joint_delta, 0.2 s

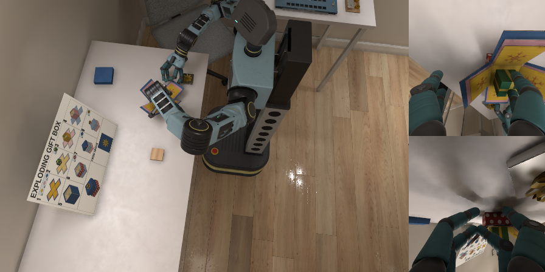R joints 35 49 -55 133 48 -56 -78, 418 -16 835, 40 64 -66, -85 53 -1, 37, tips 18 -2 129, 19 51 131, -19 6 129, -19 -6 129. L joints -38 136 36 122 -49 58 15, 374 158 883, -12 -22 -97, 85 -52 1, 112, tips 18 66 131, 19 -66 131, -19 -66 131, -19 66 131. Torso joints 586. Base. Camera 171 764 2118, 2 -37 -93, -99 -12 2

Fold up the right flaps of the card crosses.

R513489502499505485506501t500500500i500500500m500495498r500504498 L495506501495502504500499t500500500i500500500m500500500r500495502 B500500500
